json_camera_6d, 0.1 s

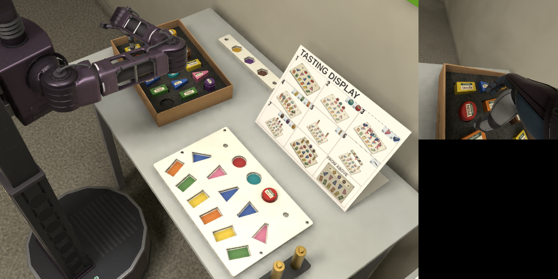R -258 -344 1567, 0 62 78, 29 -75 59, 57, tips 12 4 104, 20 73 105, 5 73 106, -8 34 55, -18 33 50. Base. Camera 1119, 0 -62 -78
{"arm": {"position": [-0.258, -0.344, 1.567], "rotation": [-0.956, -0.233, 0.180, 0.294, -0.748, 0.595], "gripper": 0.057, "thumb": [0.012, 0.004, 0.104], "index": [0.020, 0.073, 0.105], "middle": [0.005, 0.073, 0.106], "ring": [-0.008, 0.034, 0.055], "little": [-0.018, 0.033, 0.050]}, "base": [0.000, 0.000, 0.000]}

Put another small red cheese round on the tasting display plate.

{"arm": {"position": [-0.260, -0.335, 1.578], "rotation": [-0.956, -0.233, 0.180, 0.294, -0.748, 0.595], "gripper": 0.057, "thumb": [0.012, 0.004, 0.104], "index": [0.020, 0.074, 0.105], "middle": [0.005, 0.073, 0.106], "ring": [-0.008, 0.034, 0.055], "little": [-0.018, 0.033, 0.050]}, "base": [0.000, 0.000, 0.000]}
